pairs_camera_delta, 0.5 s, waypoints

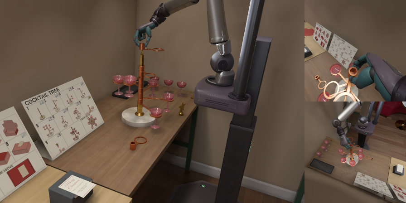R -56 -317 1474, -7 100 -3, -100 -7 2, 23, tips 16 27 124, 24 65 125, 6 64 125, -10 43 56, -22 41 51. Base. Camera 775, 6 -91 -41

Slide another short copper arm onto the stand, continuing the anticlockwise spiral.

position x=-2 y=+21 z=+10 rotation rx=+1.3 ry=+1.0 rz=+0.3 grip=-15 thumb thumb_x=+4 thumb_y=+31 thumb_z=-12 index index_x=-2 index_y=-16 index_z=-5 middle middle_x=+0 middle_y=-15 middle_z=-6 ring ring_x=+0 ring_y=+0 ring_z=+0 little little_x=+0 little_y=+0 little_z=+0 | base forward=+0 left=+0 turn_left=+0.0
